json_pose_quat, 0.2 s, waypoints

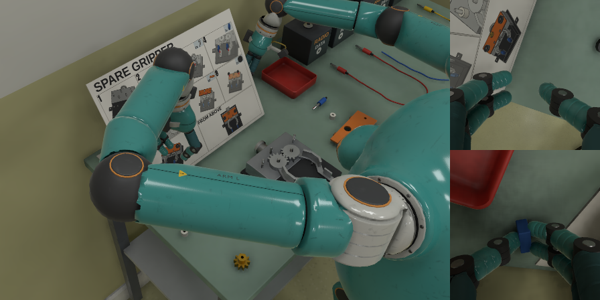R 628 -177 24, 13 35 -93, -53 82 23, 6, tips 0 -12 145, 12 10 147, -12 12 146. L 471 217 136, 4 1 -100, -95 -31 -4, 27, tips 0 23 145, 12 -21 147, -12 -21 147. Base. Camera -67 637 915, 45 -48 -75, -71 -71 3
{"right": {"position": [0.628, -0.177, 0.024], "rotation": [0.110, -0.261, 0.947, 0.153], "gripper": 0.006, "thumb": [0.000, -0.012, 0.145], "index": [0.012, 0.010, 0.147], "middle": [-0.012, 0.012, 0.146]}, "left": {"position": [0.471, 0.217, 0.136], "rotation": [0.017, -0.808, 0.589, -0.012], "gripper": 0.027, "thumb": [0.000, 0.023, 0.145], "index": [0.012, -0.021, 0.147], "middle": [-0.012, -0.021, 0.147]}, "base": [0.000, 0.000, 0.000]}

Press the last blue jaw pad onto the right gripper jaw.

{"right": {"position": [0.628, -0.174, 0.093], "gripper": 0.000, "thumb": [0.000, 0.008, 0.134], "index": [0.012, -0.006, 0.139], "middle": [-0.012, -0.003, 0.139]}, "left": {"position": [0.472, 0.217, 0.136], "middle": [-0.012, -0.022, 0.147]}}
